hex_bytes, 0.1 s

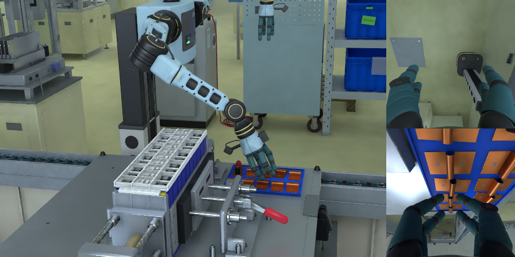R 206 681 1531, 45 88 -12, 25 0 97, 21, tips 19 -19 131, 19 18 131, -19 19 131, -19 -19 131. L 304 397 2350, 0 100 0, -25 0 -97, 112, tips 19 66 131, 19 -66 131, -19 -66 131, -19 66 131. Base. Camera 734, -1 33 94, 100 3 0

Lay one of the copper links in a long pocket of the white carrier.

800800800800800800D0C800800800800800800800800800800800800800800800800800800000800800800800800800800800800800800800800800800
